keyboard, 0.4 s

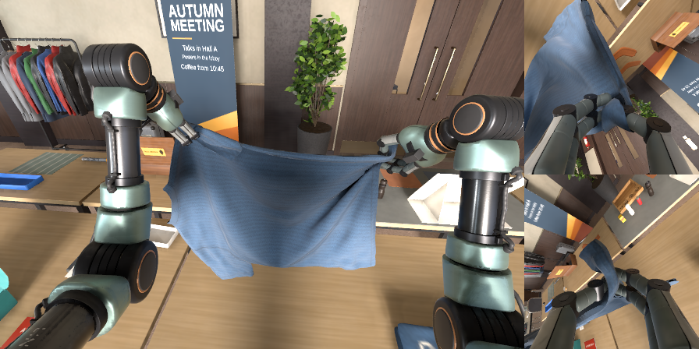R 293 278 518, -16 67 73, 68 61 -41, 0, tips 0 -6 143, 12 8 144, -12 8 144. L -181 227 563, 16 72 68, -57 -49 65, 0, tips 0 5 142, 12 -8 145, -12 -7 145. Base. Head 6 32. Camera 1700, 0 53 85, 100 0 0

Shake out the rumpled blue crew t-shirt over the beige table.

-
